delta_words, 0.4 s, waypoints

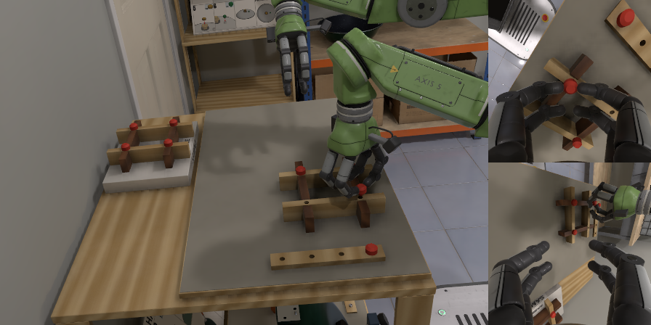R 67 423 982, 1 71 -71, 0 -71 -71, 57, tips 18 -37 146, 18 37 146, -18 37 147, -18 -37 147. L 146 541 743, 0 100 0, -79 0 -61, 16, tips 18 17 131, 18 -15 131, -18 -13 130, -18 13 130. Base. Camera 606, -6 53 85, 99 11 0

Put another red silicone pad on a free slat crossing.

R right 0 open 1t500500500i500500500m500500500r500499500 L down 2 away 2 ccw 1 close 15t500499499i500503499m500501500r500500500 B499499500
